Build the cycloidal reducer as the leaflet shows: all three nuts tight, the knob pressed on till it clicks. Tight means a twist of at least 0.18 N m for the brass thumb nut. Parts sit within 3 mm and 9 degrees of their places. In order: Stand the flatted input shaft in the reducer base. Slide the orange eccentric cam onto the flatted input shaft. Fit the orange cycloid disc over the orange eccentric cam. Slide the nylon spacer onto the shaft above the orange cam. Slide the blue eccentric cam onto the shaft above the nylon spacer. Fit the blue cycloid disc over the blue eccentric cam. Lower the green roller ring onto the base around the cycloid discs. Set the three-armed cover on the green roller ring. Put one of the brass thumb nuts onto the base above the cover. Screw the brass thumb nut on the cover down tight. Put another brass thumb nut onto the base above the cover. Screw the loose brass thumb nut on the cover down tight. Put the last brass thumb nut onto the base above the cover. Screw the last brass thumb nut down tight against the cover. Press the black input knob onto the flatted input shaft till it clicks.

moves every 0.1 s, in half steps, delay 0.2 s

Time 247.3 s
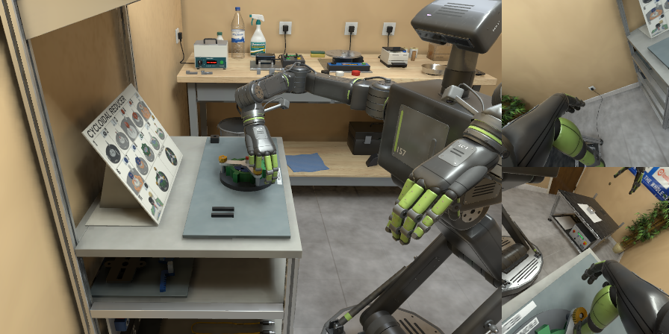C527 R511633495499600500531501405077t511493623i524585626m506584625r490540566l479539560e540588579 L569590377500600500594500534096t515512623i521394624m504394625r487393622l472396602e646579344

R483498480t502515501
R478498491t495516500
R476498503t491513500
R476498512t487511501
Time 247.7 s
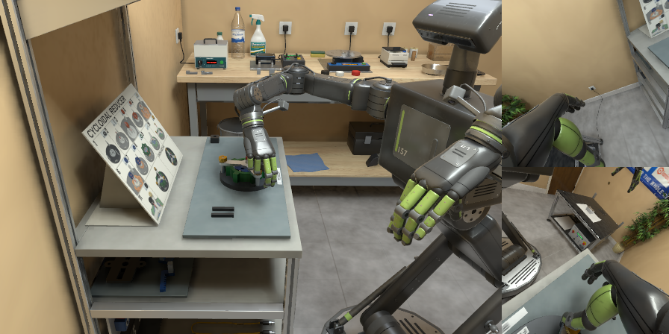C527 R509633492500600501530501405066t533503623i524585626m506584625r490540566l479539560e537588576 L570590377500600501594500534096t515512623i521394624m504394625r487393622l472396602e646579344

R482498518t481508501
R490500519t477504501
R498500517t475500501
R507500513t476500500
